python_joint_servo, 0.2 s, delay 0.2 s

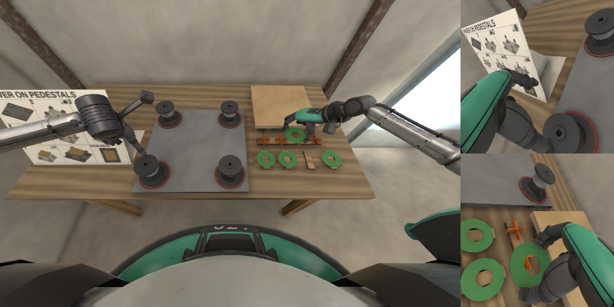R joints 34 64 -45 101 79 -49 -22, 482 -259 102, 0 0 -100, 71 70 0, 73, tips 15 2 124, 24 89 125, 6 90 125, -10 42 56, -22 42 51. L joints 64 78 -78 136 39 -95 109, 382 312 176, 0 0 -100, -64 -77 0, 96, tips 15 12 123, 24 -104 125, 6 -106 125, -10 -40 66, -22 -40 59. Torso joints 314. Base. Head 0 55. Camera 96 0 577, 52 0 -85, 0 -100 0
right.servo_j([0.593, 1.119, -0.777, 1.765, 1.385, -0.853, -0.382])
right.gripper.move(0.073)
right.move_thumb(0.015, 0.002, 0.124)
right.move_index(0.024, 0.089, 0.125)
right.move_middle(0.006, 0.090, 0.125)
right.move_ring(-0.010, 0.042, 0.056)
right.move_little(-0.022, 0.042, 0.051)
left.servo_j([1.120, 1.365, -1.360, 2.369, 0.676, -1.655, 1.899])
left.gripper.move(0.096)
left.move_thumb(0.015, 0.012, 0.123)
left.move_index(0.024, -0.104, 0.125)
left.move_middle(0.006, -0.106, 0.125)
left.move_ring(-0.010, -0.040, 0.066)
left.move_little(-0.022, -0.040, 0.059)
torso.move(0.314)
base.move(0.000, 0.000, 0.000)
head.move(0.000, 0.959)

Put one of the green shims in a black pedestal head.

right.servo_j([0.741, 0.902, -0.837, 1.666, 1.234, -0.957, -0.271])
right.gripper.move(0.058)
right.move_thumb(0.016, 0.015, 0.125)
right.move_index(0.023, 0.082, 0.126)
right.move_middle(0.006, 0.085, 0.125)
right.move_ring(-0.011, 0.042, 0.056)
right.move_little(-0.021, 0.042, 0.051)
left.servo_j([1.119, 1.365, -1.361, 2.369, 0.675, -1.653, 1.899])
left.move_index(0.024, -0.106, 0.124)
left.move_middle(0.006, -0.107, 0.125)
